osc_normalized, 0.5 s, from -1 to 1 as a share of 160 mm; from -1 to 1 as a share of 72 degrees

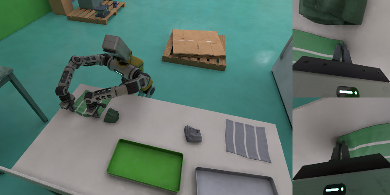R 555 -85 815, -3 -1 -100, -94 -34 3, 7. L 479 113 815, -3 -1 -100, 94 35 -3, 7. Base. Camera 826 863 1822, -53 -42 -74, -62 79 0

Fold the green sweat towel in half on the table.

[-0.029, -0.014, 0.007, -0.002, -0.001, -0.001, 0.86, -0.030, -0.013, 0.007, -0.002, -0.003, 0.000, 0.97, 0.000, 0.000, 0.000]
